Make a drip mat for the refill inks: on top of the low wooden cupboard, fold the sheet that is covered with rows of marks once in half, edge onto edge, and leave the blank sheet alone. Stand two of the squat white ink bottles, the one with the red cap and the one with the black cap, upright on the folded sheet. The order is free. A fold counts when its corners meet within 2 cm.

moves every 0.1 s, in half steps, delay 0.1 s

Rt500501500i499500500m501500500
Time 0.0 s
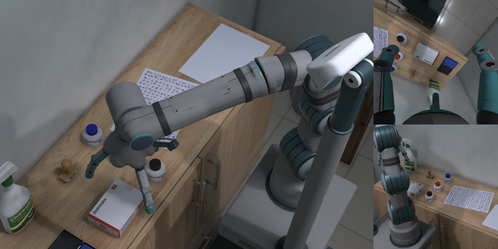C553 R476832462499600499446498416185t500394679i591553679m409553679e580748482

R502504512500502500500t500512500i490494500m510494500
R501514529500508500500
R503526549498514499500t500511499i491495499m509495499
R505536571498518499500t500507499i491495499m509495499
R504542584497522501500t500506500i490495500m510495500
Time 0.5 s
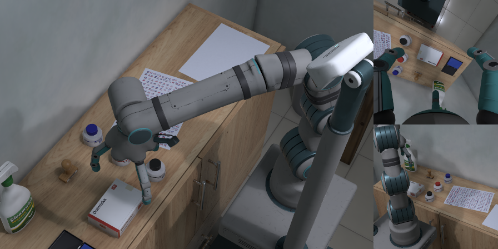C553 R477837473499600498439498421162t500409679i579545679m421545679e581748483

R504544590499524502500t500505500i490494500m510494500
R505546593500524500500t500506500i489494500m511494500
R508550594500526500500t500507500i490494500m510494500
R508550594500526500500t500508500i496497500m504497500
R506550596500524500500t500508500i496497500m504497500
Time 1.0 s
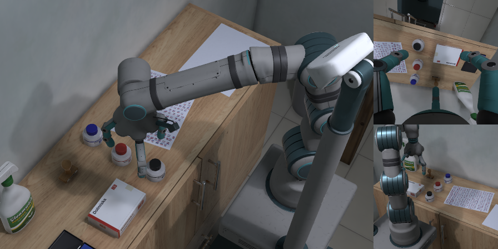C553 R479851498498600496422496438133t500419679i564537679m436537679e579749486

R506552596500524500500t500509500
R508550594500526500500t500499500i495498500m504498500
R509546593500524500500t500508500i484491499m516491499
R507548592500524500500t500503500i499500500m501500500
R505548593500524500500t500505500i498499500m502499500
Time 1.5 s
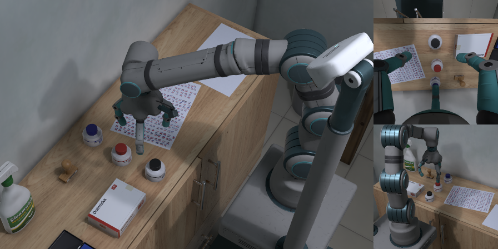C553 R481865524498600494409495458110t500429679i553531678m446531678e571751491

R505548593500526500500i508505500m492505500
R504548590500528500500
R503550588500530500500i504502500m496502500
R503556577502524501500
R505562561502516501500
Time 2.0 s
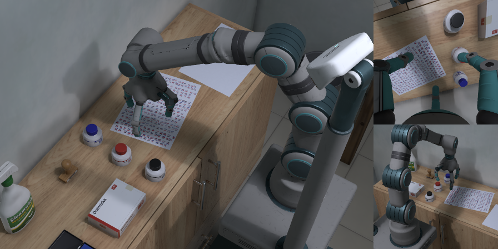C553 R482879548496600493402495482122t500429679i561535679m439535679e559756501

R506570544502508501500
R506576528
R503568514
R499548502
R498526499
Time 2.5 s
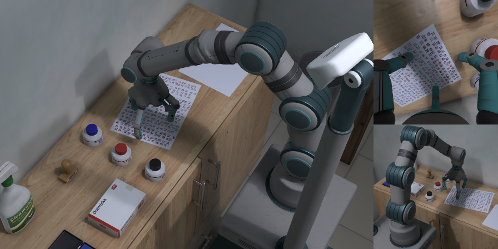C553 R483897555496600493401495486122t500429679i561535679m438535679e550762507

hold
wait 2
R501500498
hold
R501500498
hold
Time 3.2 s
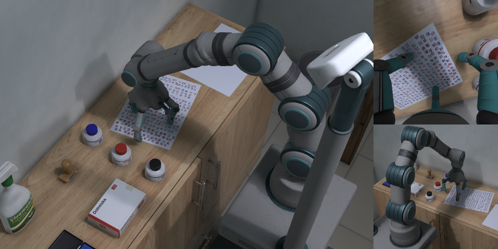C553 R483898555496600494401495486122t500429679i561535679m438535679e550763507

hold
R500502500
R499510502
R498520504
R498524506
R498522506
R505512498500508500500
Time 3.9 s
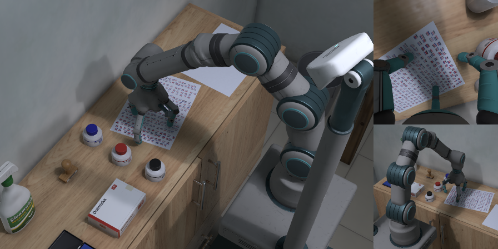C553 R482902555496600494401495486122t500429679i561535679m439535678e548765508

R515508489498516499500
R522508483498522499500t500499500
R527508481498526499500m499499501
R525508482498522499500
R519508486498516499500t500497500
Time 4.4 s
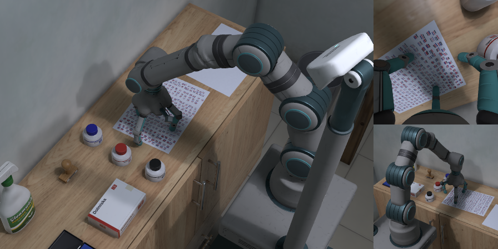C553 R486902553495600496400495502122t500431679i561535679m438537679e552762506

hold
R509508495496504498500t500496500
R506508496m501498500
hold
Rm501497500
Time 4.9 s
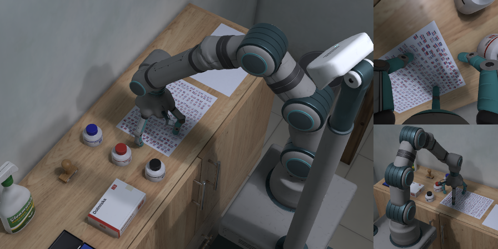C553 R487902552494600496400495508123t500429678i561535679m438536679e552762505

Rt500504500i495497500m504496500
R505508498t500505500
Rm505497500
Rt500505500i496498500
Rt500505500
Rm505496500
Rt500502501i497498500m504497501
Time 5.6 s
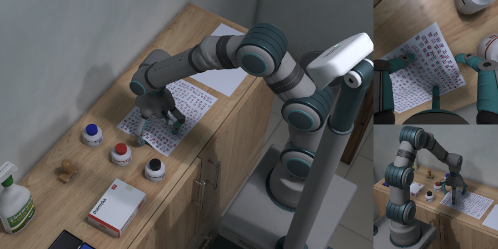C553 R487903552495600496400495508114t500434678i555532679m439536678e552762505

Rt500505500i493496499m509494500
Rt500508500i490494499m511493500
Rt500509499i491495499m512493500
Rt500508500i493496500m509494500
Rt500506500
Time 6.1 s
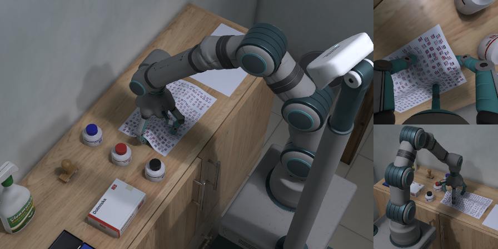C553 R487903552495600496400495508095t500441678i545526678m448531678e552762506

Rt500504500i498499500
hold
Rt500503500
Ri501500500m501499500
R503506497500500500500t500503500i499500500m502498500
R501494492510500491500t500506499i495497499m507496499
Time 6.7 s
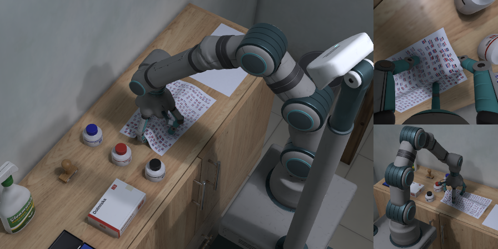C553 R487903552495600496400495508087t500446678i543525678m451529678e552762505

R498482488522502483500t500507499i493496499m509495499
R495474487527506483500t500507499i492495499m509495499
R495476485528512484500t500506499i493496499m507496499
R497480486528518486500t500506500i494497499m506496500
R499482487528524490500t500506500i495497499m505497500
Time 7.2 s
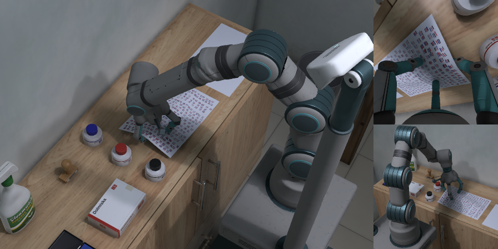C553 R487897549511597519402508517065t500456677i533519677m462522677e552761498

R503482488526528494500t500505500i496497500m505497500
R503482488524530495500t500505499i495497499m505497499
R503486488523530497500t500500502i501501503m500500502
R503490488522528500500t500508502i495497503m506496502
R502492490520528504500t500508502i494497502m506496502
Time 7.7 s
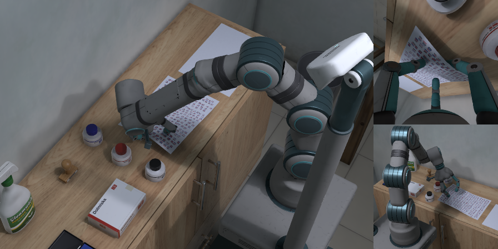C553 R488893546523590536411504545055t500461679i530517678m467519678e550761493

R501494492517526505500t500511500i497498500m509495500
R500496496509516504500t500505500i496498500m504498500
Rt500505500m504498500
Rt500501500i498499500m501499500
R500500500t500505498i494496497m506497498
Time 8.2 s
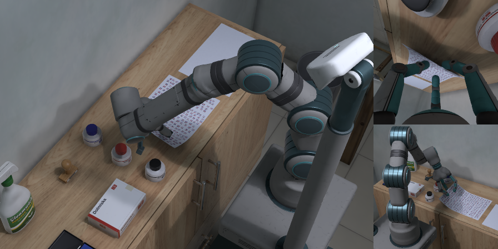C553 R488892545525588540417498556036t500473679i523514679m475514679e549762492

Rt500502499i498498499m502499499
Rt500504499i495497498m505497498
Rt500505498i493496497m506496497
Rt500499500i500500501m500500501
R501494503t500497501i504503502m497502502
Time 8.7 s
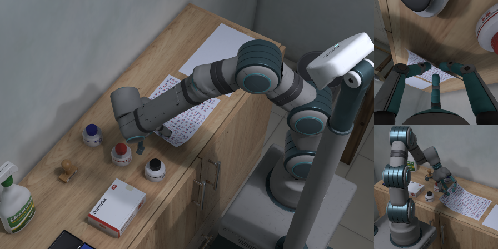C553 R488892545525588540417498556022t500478677i517509676m481510676e549762492

R504488506t500496502i506504503
hold
hold
R500500500
hold
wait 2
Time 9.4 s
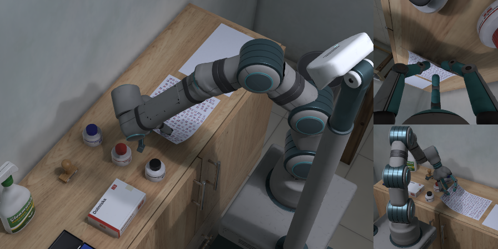C553 R488891546525588540417498556032t500474679i522513679m477513678e550761492

hold
R499498502
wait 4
Rt500489499i494496500m506496500
R500500500t500481504
Rt500478505i494496500m506496500
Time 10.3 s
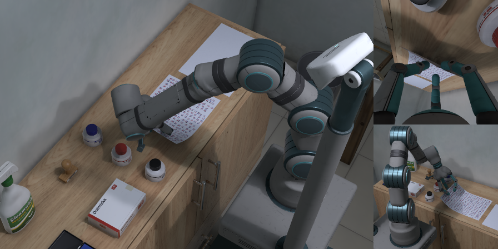C553 R488890546525588540417498556033t500465679i519511679m481511679e550761492

Rt500478504i493496500m507496500
Rt500478502i493496500m507497500
Rt500477501i493496499m507497500
Rt500477499i493496498m507496498
Rt500477498
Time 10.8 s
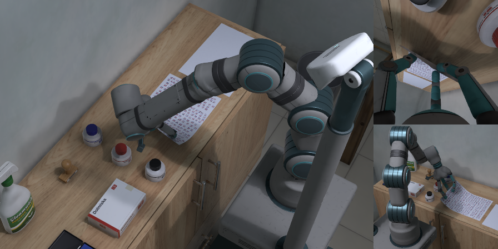C553 R488891546525588540417498556043t500429684i510505679m490506679e550761492

Rt500477496
Rt500478495
Rt500478493
Rt500478492
Rt500479491
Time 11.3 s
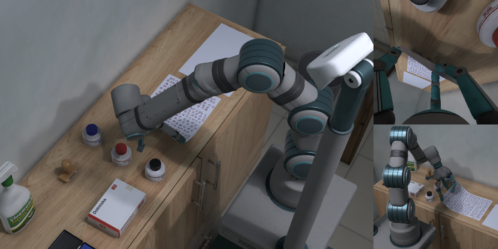C553 R488891546525588540417498556065t500394676i509504678m490505678e550761492

Rt500479489
Rt500483491
R503494503492500503500t500488493
R507482509482500512500t500492495
R513470516470500520500t500492495
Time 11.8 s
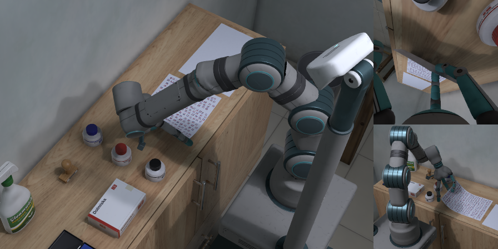C553 R489889547521591534417498556081t500369663i509504678m490505678e553760493

R517464522461500527500
R519462527455502529500t500494496
R521464528455502529500t500494495
R522468531455500529500t500494495
R523474533455498529500t500495496
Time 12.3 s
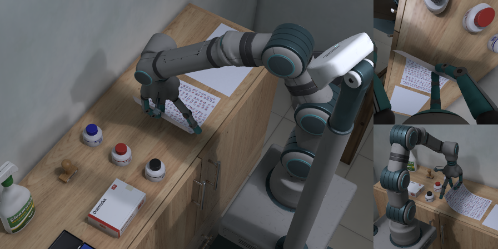C553 R493880553495600495418498557088t500359656i508504678m490505679e567754499

R523480538455500529500t500495496
R525486539454500528500t500495496
R525488539454500528500t500494494
R525488539455500529500t500497497
R528492542455498531500
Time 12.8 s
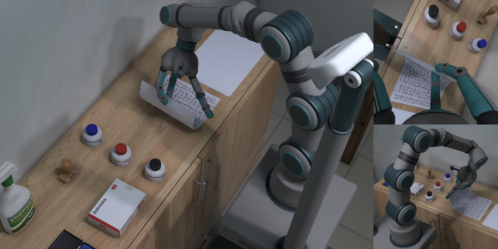C553 R499874562468584456418499558093t500351649i508504678m490505679e566758517

R531498545455498531500t500501500
R534508549455500529500t500501501
R537516552456500527500t500499499
R540528556460500524500t500496496
R544542562467500521500t500498498
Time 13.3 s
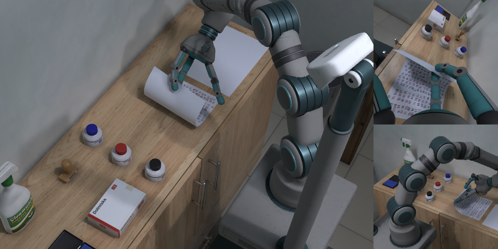C553 R508875576450549429418500558094t500350648i508504678m490505679e565777545

R544556560479500513500t500501501
R539568553495500502500t500502502
R531566541507500494500
R522550526512500492500t500499499
R512530514509500493500t500498498
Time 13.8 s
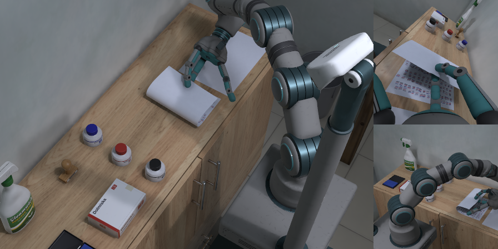C553 R517890589448545427418499557093t500351649i508504678m490505679e567794559

hold
R501504498t500501501
R501500498
R500500500501500498500
Rt500499499
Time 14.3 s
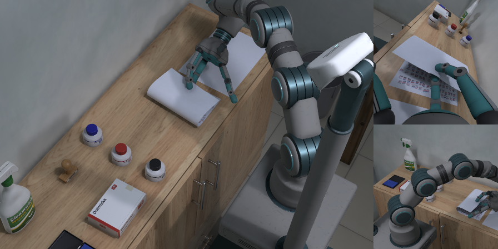C553 R518892589449547428418500558093t500351649i508504678m490505679e567794559

R497504503506498496500
R493512512515496491500t500499499
R490520520524496484500t500501501
R490522518532498481500
R492520510536498476500
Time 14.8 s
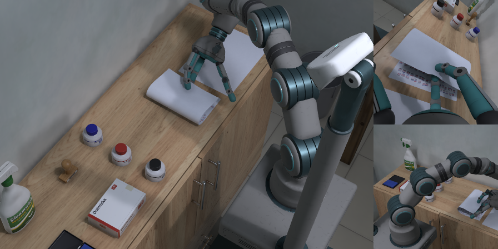C553 R516896593457563436417499555093t500351648i508504678m490505679e564790555

R495516502539498475500t500499499
R496512498541500474500
R495506496541500474500t500499499
R494502493539500473500t500501501
R493504491539500473500m503499499
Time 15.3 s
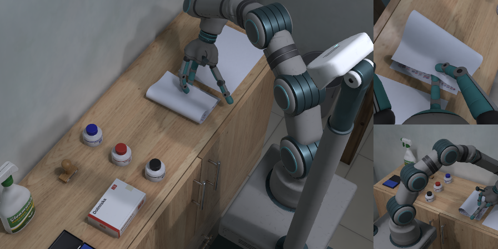C553 R516901593475590464416499555094t500350648i509504678m490505678e561775539

R493504491541500474500
R495504491541500474500t500499499
R495502491541500474500
R496504490539500473500t500499499
R493504491539500473500t500501501
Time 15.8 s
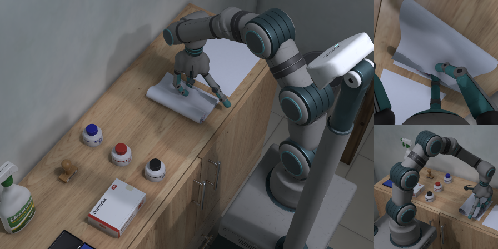C553 R515902592499600501416499554094t500350648i509503678m491504679e558766521

R493506491541502474500
R493504491537502479500
R497506492528500484500t500499499
R500506496520500489500i496502498
R501506498509500493500i494503498
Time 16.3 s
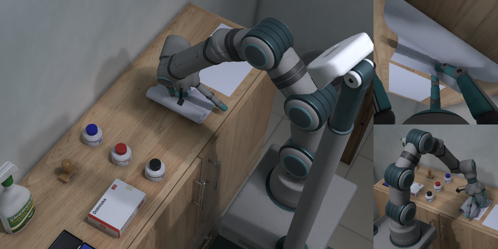C553 R514903591516594529416498554093t500350648i508503678m490504679e556765513

Rt500501501i493504498
R504504502i492504498
Ri492505498
Rt500499499i492505497
hold
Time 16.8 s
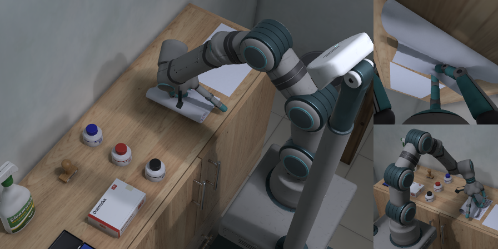C553 R514903591517594530415498553093t500351649i506505677m488505680e556765512

Rm494505500
Rt500501501i494502498
Rt500501501i497499499m494505500
Ri502496501m494505500
Rt500499499i505496501m494505499
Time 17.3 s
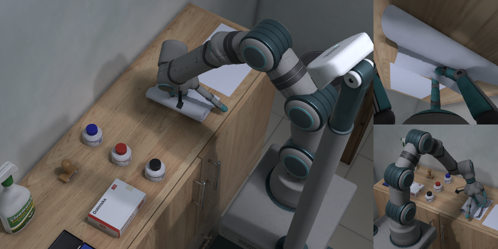C553 R514904591517594530416499554098t500351649i502506676m481510680e555765513

Rm494504499
Ri503499501m494504499
Rt500501501m492505500
Rm491505501
Ri503500501m490506501
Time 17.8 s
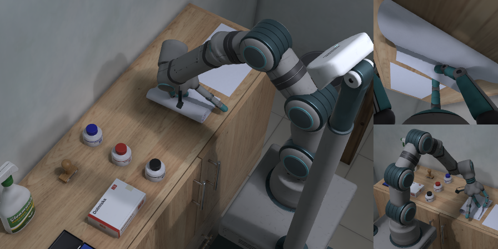C553 R514903591517594530416499554106t500351648i505503676m471517679e555765513

Rt500499499i504501502m490506501
Ri506501503m490506501
Rt500499499m489506501
Rt500501501i507502504m489506501
Ri508503504m490506500
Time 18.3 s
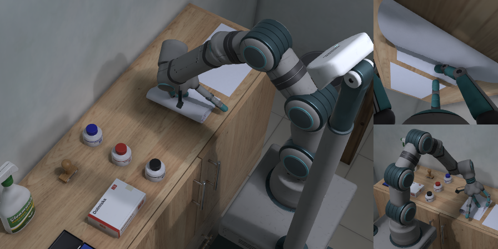C553 R514903591517594530416499554119t500350648i506503677m455526681e556765513

Ri509503504m490506499
Rt500499499i509504504m490506498
Ri510504505m490506499
Rt500499499m493504499
Rt500501501i509504505
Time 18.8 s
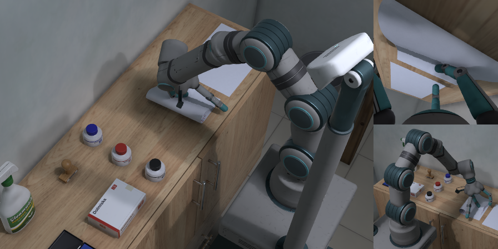C553 R514903591517594530416499554131t500350648i507504677m441534679e556765513

Ri508505505m513493500
Ri507505505m507496503
Rt500499499i506505504
Rm506496502
Ri506505504m508495502
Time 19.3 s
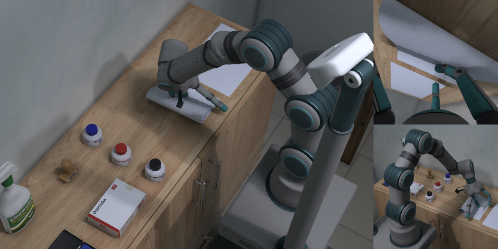C553 R514903591517594530416499554125t500350648i507504678m448530682e556765513

Rt500501501m509495501
Ri505505504m510495501
Rm511494499
Rt500499499i505505503m511494499
Rm511493499
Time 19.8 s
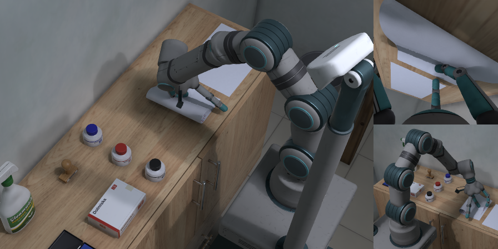C553 R514903591517594530416499554113t500351649i506504678m464521682e556765513

Ri506504503m510494499
Rt500501501m510494498
Ri507504503m511493497
Ri507503503m509495497
Rt500499499
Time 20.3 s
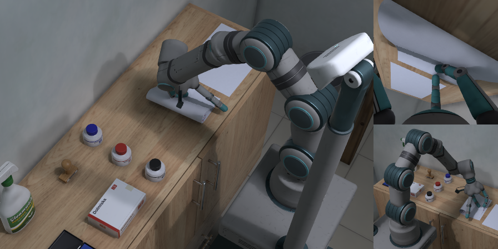C553 R514903591517594530416499554101t500351649i507504677m479512680e556765513

hold
Ri506502504
Rt500501501i505502504
Rt500501501i503501503
hold
Rt500499499
R502504501491500505500
R505504504482500512500i504502502
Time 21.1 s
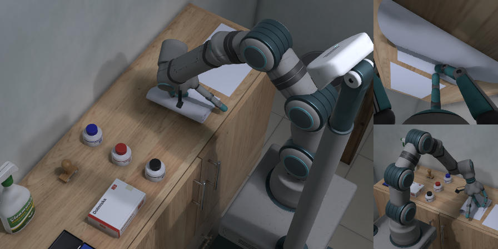C553 R514903591517594529416499554099t500350648i506504677m481511679e556765513

R505504504476500516500t500501500i506503502
R505504504474500515500t500501501
R505504504472500514500t500499499i507503503
R503504503472500516500i507503504
R503504503471500518500i504501502
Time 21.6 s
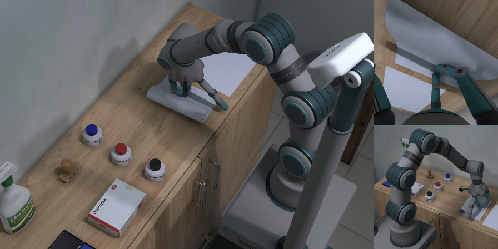C553 R514903592503600507416498554100t500350648i507504677m481511678e558765520

R503502503471500518500t500501501i501500501
R503502503469500517500i499499500
R503502503468500519500i498499499
R505502504468500519500t500499499m498502502
R505502504468500519500m497502504
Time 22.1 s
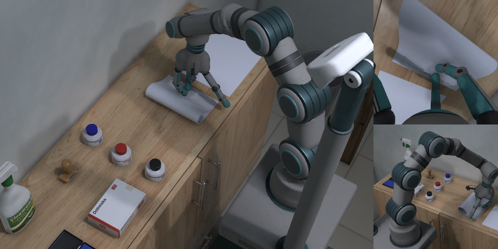C553 R514902593486597481416498554099t500351649i508504678m483510677e559770532

R504502502477500514500t500499499i499500500m497502503
R503502499489500506500t500501501m495503504
R501504498495500502500m492504504
Rm490505504
Rt500499499m488506504
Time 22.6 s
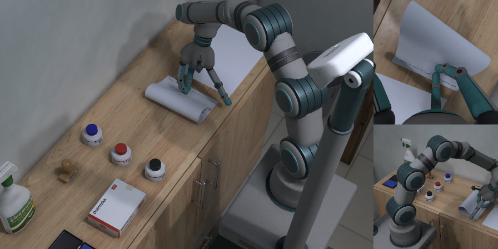C553 R515901593478592469416499555098t500351649i507504677m484510678e560773537

Rm486506504
Rt500499499i506504501
Rt500501501m485506505
Ri506504500m486505505
Ri515508507m487504505
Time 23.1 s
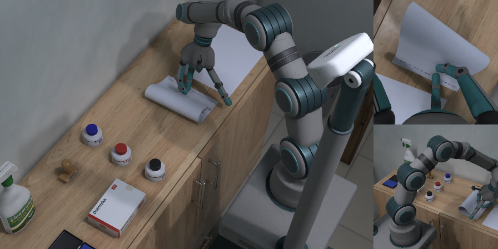C553 R515901593478592468416499555103t500350648i511507678m482511678e560773537

Rt500499499i515508506m488503504
Ri515508506m490502505
Rt500499499i515509504m491502504
Rt500501501i515509504m492501504
R501506498i516509503
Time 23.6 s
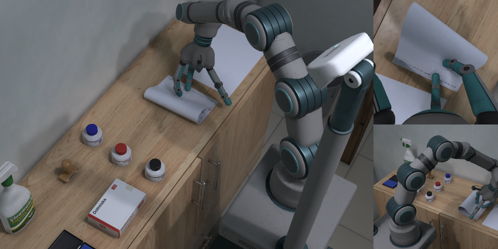C553 R515901593478592468416499555118t500350647i531518686m482510678e560773537

Ri516509502
Rt500499499i516509501
Ri516509501m491503505
Rt500499499i516509499m491503504
Rt500501501i516509499m490504505
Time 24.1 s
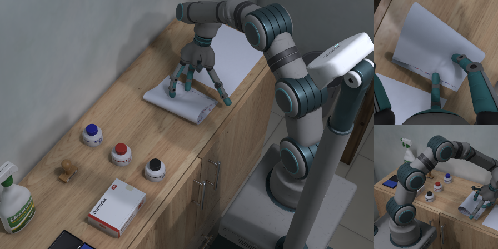C553 R515901593478592468416498555136t500350648i554531689m482510678e560773537

Ri516509498m489505504
Ri516509497m489506505
Rt500499499i515509496m488507504
Ri513508496m487508505
Ri512507495m486508505
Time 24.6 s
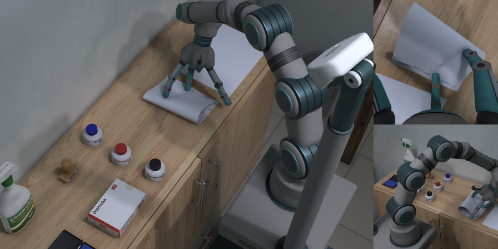C553 R515901593478592468416499555154t500350648i577545685m482511678e560773537

Rt500501501i511507495
Ri509505496
Rm487506505
Rt500499499m488506505
R499508497503500497500m488505505
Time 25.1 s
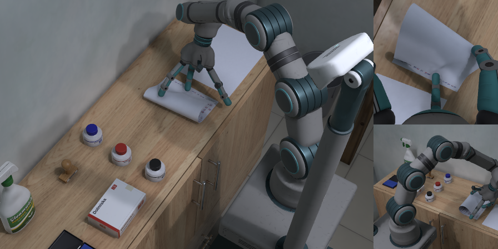C553 R515901593478592468416499555164t500351649i591553679m481511678e560773537

R500508496513500490500m489505505
R499508493521500487500t500501501m489505505
R497508492521500485500t500502502m489504505
R499510493522500483500t500503503m489503505
R499510493524500484500
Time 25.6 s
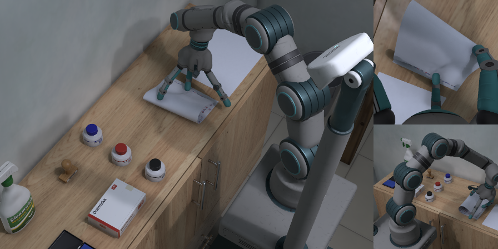C553 R514902592487598482416499555164t500351649i591553679m482511678e559768528

R499510493523500486500t500503502m488502505
R499512493521500485500m487502505
R499512493518500488500t500502502
R500510496509500493500t500503502m491502504
Rm498502501
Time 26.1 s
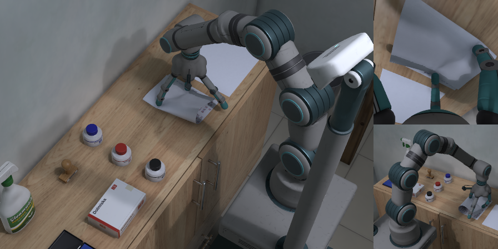C553 R514903592498600502416498554162t500355652i591553679m480510679e558765521

Rt500501500m500502500
Rt500501500m501502500
R503508497
Rm500501501
R502498496
R500478496
